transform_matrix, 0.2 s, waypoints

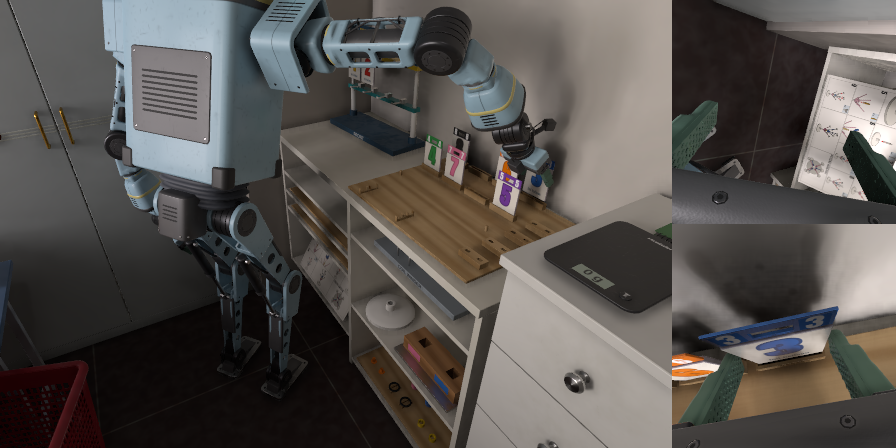R 305 -797 879, 53 -36 -77, -56 -83 1, 74. L 132 298 441, 55 -22 -80, 66 -48 58, 110. Base. Camera -882 -819 1435, 74 39 -55, 45 -89 -3
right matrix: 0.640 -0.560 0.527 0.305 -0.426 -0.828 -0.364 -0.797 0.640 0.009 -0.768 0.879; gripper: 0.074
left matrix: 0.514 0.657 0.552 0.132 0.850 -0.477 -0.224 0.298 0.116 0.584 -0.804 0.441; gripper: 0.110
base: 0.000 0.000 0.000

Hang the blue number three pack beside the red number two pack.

right matrix: 0.641 -0.558 0.527 0.305 -0.426 -0.830 -0.360 -0.798 0.639 0.006 -0.769 0.881; gripper: 0.064
